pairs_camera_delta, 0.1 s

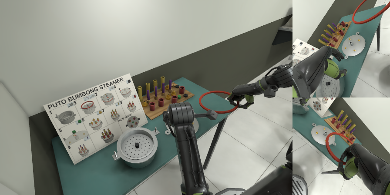R 426 43 698, 6 78 62, -71 -40 57, 0, tips 18 34 107, 19 53 108, 7 46 63, -10 43 56, -22 42 51. L 127 135 624, 6 78 62, -2 62 -78, 36, tips 15 -21 124, 24 -72 125, 7 -72 125, -10 -40 66, -21 -39 60. Base. Camera 1470, -6 -78 -62

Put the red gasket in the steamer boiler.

R: position x=-7 y=+14 z=-23 rotation rx=-0.1 ry=-0.5 rz=-0.4 thumb thumb_x=+1 thumb_y=+5 thumb_z=-2 index index_x=+2 index_y=-9 index_z=-6 middle middle_x=+0 middle_y=+0 middle_z=+0 ring ring_x=+0 ring_y=-1 ring_z=+0 little little_x=+0 little_y=+0 little_z=+0 | L: position x=+0 y=+0 z=+0 grip=-1 thumb thumb_x=+0 thumb_y=+0 thumb_z=+0 middle middle_x=+0 middle_y=+0 middle_z=+0 ring ring_x=+0 ring_y=+0 ring_z=+0 little little_x=+0 little_y=+0 little_z=+0
